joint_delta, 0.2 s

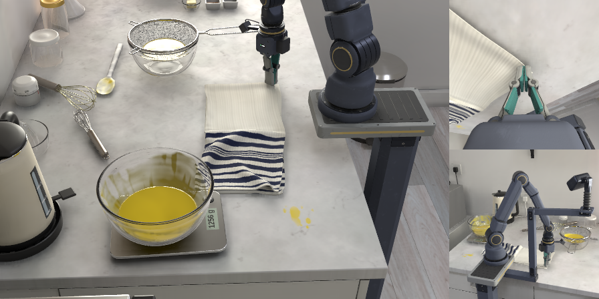R joints 51 23 -9 135 7 25 -20, 254 -238 23, -3 4 -100, -71 -71 0, 0. Camera 441 1156 879, -4 -79 -62, -100 4 0

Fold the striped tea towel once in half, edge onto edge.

R500500500500500500500526
